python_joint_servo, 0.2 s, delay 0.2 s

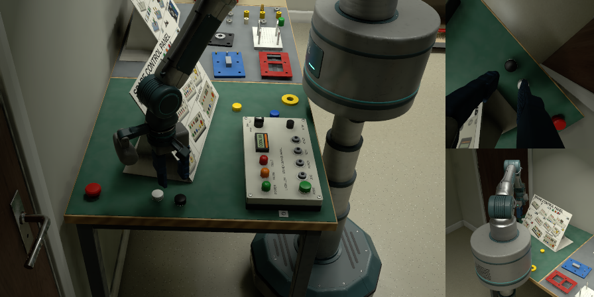R joints -32 75 66 0 39 98, 601 352 74, -1 0 -100, 92 40 -1, 39. Torso joints 463. Base. Camera 584 1236 911, -11 -76 -64, -99 10 4
arm.servo_j([-0.552, 1.316, 1.145, 0.003, 0.688, 1.709])
arm.gripper.move(0.039)
torso.move(0.463)
base.move(0.000, 0.000, 0.000)

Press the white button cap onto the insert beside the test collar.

arm.servo_j([-0.520, 1.418, 0.954, -0.002, 0.768, 1.682])
